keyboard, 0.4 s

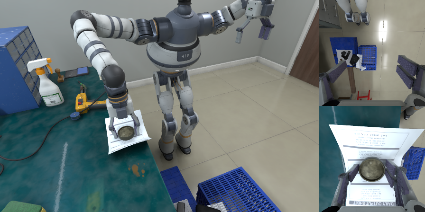R -145 464 475, 1 100 -2, 95 -1 31, 70. L 374 222 745, 0 100 0, 94 0 35, 120. Camera 480, -2 59 81, 100 4 0

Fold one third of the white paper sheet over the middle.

R> a57 s14 e9 x2
